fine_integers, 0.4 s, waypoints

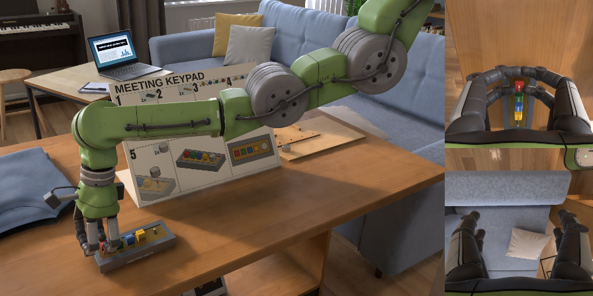R 387 -733 208, 0 0 -100, 0 100 0, 126, tips 18 -74 147, 18 74 147, -18 74 147, -18 -74 147. L 287 719 38, 0 17 -99, 100 1 0, 0, tips 18 8 130, 18 -4 130, -18 -12 130, -18 14 130. Base. Camera -362 841 574, 75 -48 -46, -53 -85 1
38733,-73309,20826,-1,-31399,-23,12610,1843,-7383,14668,1842,7364,14673,-1842,7365,14673,-1842,-7364,14674,28687,71935,3844,-21243,-21393,-1748,0,1837,796,12999,1842,-387,12985,-1842,-1240,13004,-1842,1376,13000,0,0,0

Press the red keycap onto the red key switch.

38734,-73295,20833,-1,-31408,-17,12610,1843,-7381,14669,1842,7362,14675,-1842,7362,14674,-1842,-7362,14674,28646,71696,3877,-21245,-21396,-1744,0,1838,481,12841,1842,104,12651,-1842,-688,12697,-1842,789,12693,-12,7,-1
